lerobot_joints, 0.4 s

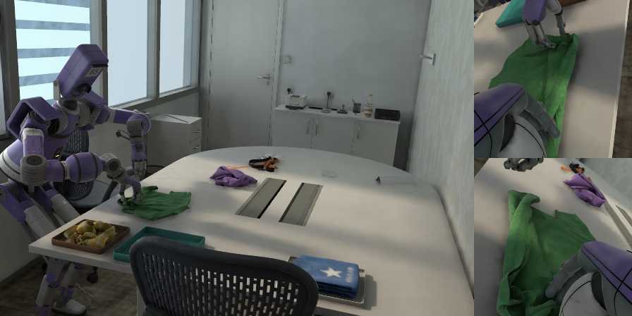R joints 86 53 -66 112 76 -56 -13, 478 -107 42, 0 0 -100, 42 91 0, 29, tips 15 25 124, 21 69 125, 4 69 125, -12 65 121. L joints 93 66 -69 141 66 -73 28, 369 148 94, -15 15 -98, -69 69 21, 35, tips 15 -22 124, 21 -72 125, 4 -72 125, -12 -73 121. Torso joints 329. Base. Camera 1460 -1847 782, -27 93 -26, 95 29 6
{"right_j1.pos": 86.4, "right_j2.pos": 53.0, "right_j3.pos": -66.2, "right_j4.pos": 112.2, "right_j5.pos": 75.8, "right_j6.pos": -55.7, "right_j7.pos": -12.9, "right_grip.pos": 31, "right_thumb_x.pos": 15.4, "right_thumb_y.pos": 24.7, "right_thumb_z.pos": 124.1, "right_index_x.pos": 21.0, "right_index_y.pos": 69.3, "right_index_z.pos": 125.3, "right_middle_x.pos": 4.2, "right_middle_y.pos": 68.8, "right_middle_z.pos": 124.8, "right_ring_x.pos": -12.4, "right_ring_y.pos": 65.2, "right_ring_z.pos": 121.3, "left_j1.pos": 93.3, "left_j2.pos": 66.0, "left_j3.pos": -69.0, "left_j4.pos": 140.7, "left_j5.pos": 66.1, "left_j6.pos": -72.7, "left_j7.pos": 28.0, "left_grip.pos": 36, "left_thumb_x.pos": 15.1, "left_thumb_y.pos": -21.8, "left_thumb_z.pos": 124.0, "left_index_x.pos": 21.0, "left_index_y.pos": -71.5, "left_index_z.pos": 125.3, "left_middle_x.pos": 3.7, "left_middle_y.pos": -72.2, "left_middle_z.pos": 125.4, "left_ring_x.pos": -12.2, "left_ring_y.pos": -72.6, "left_ring_z.pos": 121.2, "t1.pos": 329.4, "forward.pos": 0.0, "left.pos": 0.0, "turn_left.pos": 0.0}

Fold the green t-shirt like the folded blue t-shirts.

{"right_j1.pos": 86.4, "right_j2.pos": 53.0, "right_j3.pos": -66.2, "right_j4.pos": 112.2, "right_j5.pos": 75.8, "right_j6.pos": -55.7, "right_j7.pos": -12.9, "right_grip.pos": 30, "right_thumb_x.pos": 15.2, "right_thumb_y.pos": 25.0, "right_thumb_z.pos": 124.0, "right_index_x.pos": 21.2, "right_index_y.pos": 69.1, "right_index_z.pos": 125.5, "right_middle_x.pos": 3.9, "right_middle_y.pos": 69.1, "right_middle_z.pos": 124.7, "right_ring_x.pos": -12.9, "right_ring_y.pos": 68.9, "right_ring_z.pos": 121.2, "left_j1.pos": 93.3, "left_j2.pos": 66.0, "left_j3.pos": -69.0, "left_j4.pos": 140.8, "left_j5.pos": 66.0, "left_j6.pos": -72.7, "left_j7.pos": 28.0, "left_grip.pos": 36, "left_thumb_x.pos": 15.2, "left_thumb_y.pos": -21.9, "left_thumb_z.pos": 124.0, "left_index_x.pos": 21.1, "left_index_y.pos": -72.3, "left_index_z.pos": 124.9, "left_middle_x.pos": 3.7, "left_middle_y.pos": -72.2, "left_middle_z.pos": 125.4, "left_ring_x.pos": -12.1, "left_ring_y.pos": -72.6, "left_ring_z.pos": 121.2, "t1.pos": 329.4, "forward.pos": 0.0, "left.pos": 0.0, "turn_left.pos": 0.0}
